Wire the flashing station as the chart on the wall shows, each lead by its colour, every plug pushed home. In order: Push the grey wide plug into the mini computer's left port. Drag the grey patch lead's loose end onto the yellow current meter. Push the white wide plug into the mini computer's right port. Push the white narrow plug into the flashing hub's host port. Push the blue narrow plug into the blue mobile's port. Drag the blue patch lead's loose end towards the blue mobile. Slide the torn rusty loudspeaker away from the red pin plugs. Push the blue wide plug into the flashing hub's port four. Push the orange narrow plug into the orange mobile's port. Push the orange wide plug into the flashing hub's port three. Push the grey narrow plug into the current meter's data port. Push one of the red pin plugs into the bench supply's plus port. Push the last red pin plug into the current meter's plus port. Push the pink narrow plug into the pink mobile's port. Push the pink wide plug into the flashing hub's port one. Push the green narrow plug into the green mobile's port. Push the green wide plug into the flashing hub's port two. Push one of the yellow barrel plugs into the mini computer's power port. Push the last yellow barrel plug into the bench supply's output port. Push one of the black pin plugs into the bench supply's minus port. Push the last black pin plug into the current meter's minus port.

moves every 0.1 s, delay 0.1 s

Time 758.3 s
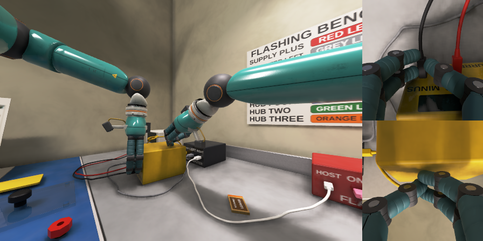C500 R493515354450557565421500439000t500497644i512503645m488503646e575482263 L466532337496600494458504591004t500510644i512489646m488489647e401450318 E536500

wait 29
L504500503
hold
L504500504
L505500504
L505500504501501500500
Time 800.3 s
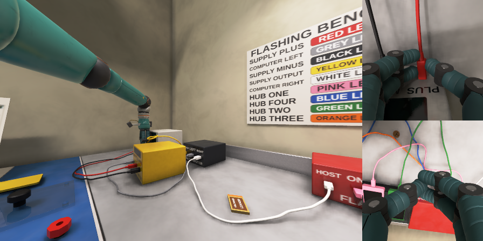C500 R588484253505600507415500553000t500497644i512503645m488503646e622446186 L451532409499600499445500584009t500513645i512487646m488487646e436463337 E536500

Li500496501
Lt500501500m500498500
hold
L500497500m500501500
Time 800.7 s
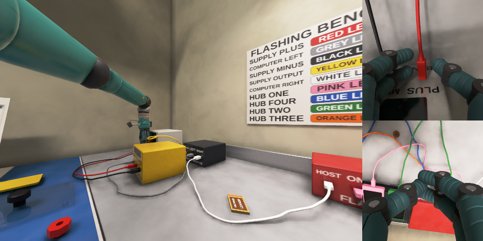C500 R588484253505600507415500553000t500497644i512503645m488503646e622446186 L451532409499600499445500584021t500520646i512482647m488481647e436463337 E536500

L499493499
L499490499
L499488500
L497481499
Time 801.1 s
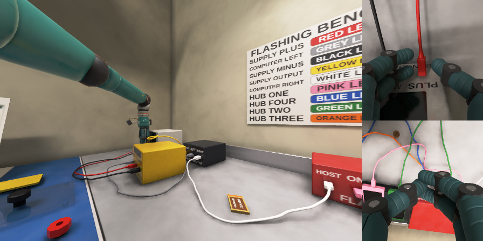C500 R588484253505600507415500553000t500497644i512503645m488503646e622446186 L451529409499600499445500584020t500519645i512482647m488482647e435461337 E536500

L494473497
L492468495
L492466494
L493468494
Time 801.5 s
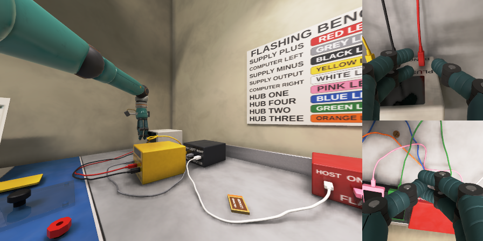C500 R588484253505600507415500553000t500497644i512503645m488503646e622446186 L448517407500600500445500584020t500519645i512482647m488482647e433456335 E536500

L495472495
L497483497
hold
L500500500
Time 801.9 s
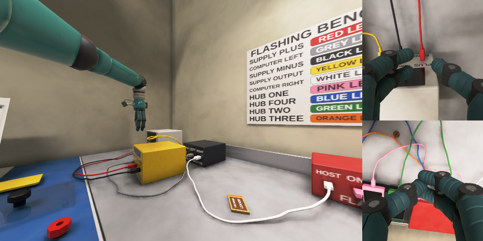C500 R588484253505600507415500553000t500497644i512503645m488503646e622446186 L447507406500600499445500584020t500519645i512482647m488482647e430451333 E536500

hold
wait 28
R502496493501501500500t500509495 L500494494501499499500t500503500i500498500m500497500
R505491485501502499500t500500499i500502500m500501499 L499487487t500511500i500489500m500489500
R509485474502503499500t500477503i500524503m500523502 L496476478502498498500t500519500i500481500m500481500e468482482
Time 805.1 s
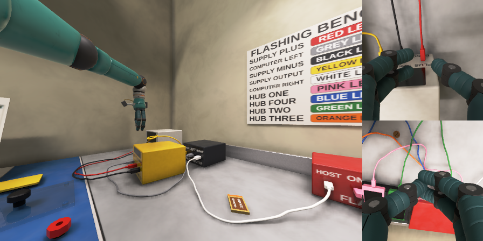C500 R589483251505600508416500554000t500497644i512503645m488503646e621445182 L447505404500600500444500583022t500521645i512481647m488481647e425448331 E536500

R511482467503504498500t500461502i500539502m500538501 L495468472503497496500t500525500i500475500m500475500
R512482465503504498500t500458501i500534502m500541501 L496466468503497496500t500521500i500479500m500478500
R511483467503503498500i500528499 L497468467502497496500t500513500i500486499m500486500
R508486474502503498500 L500472465502497496500
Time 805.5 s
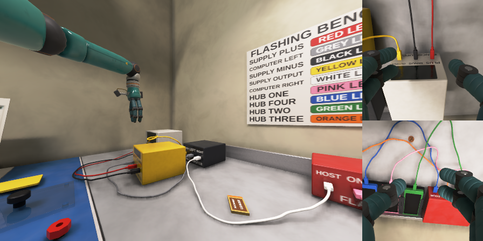C500 R594475237508599512419499559061t500459647i512537648m488538648e617444164 L445492391505600505441499581073t500546646i512456647m488456647e408444321 E536500

R506490482501502499500m500506499 L503476462502496496500
R503495491500501499500 L504478460502496496500i500499500
Rt500499500 L504480459502496496500
R500500500 L506480460502496497500
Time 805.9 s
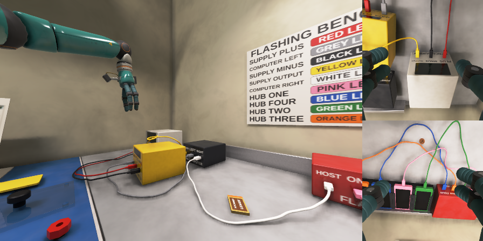C500 R596472230510599514420500561079t500452645i512548647m488547647e615444158 L446483377510599509437499578079t500549646i512452646m488453647e398446314 E536500

L507480462502497497500
L505485469501497497500
L502491479500498498500
L501495489500499499500
